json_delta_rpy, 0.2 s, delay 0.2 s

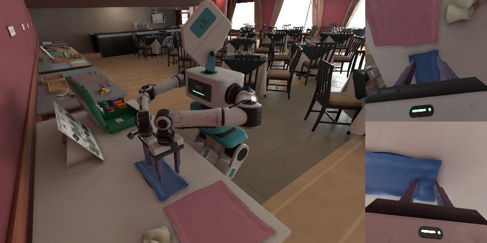R 504 27 819, 0 0 -100, -2 -100 0, 53. L 528 272 919, 0 0 -100, 100 -2 0, 70. Base. Camera 820 818 1500, -49 -73 -48, -82 58 -3

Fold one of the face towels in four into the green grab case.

{"right": {"grip": 0.35}}
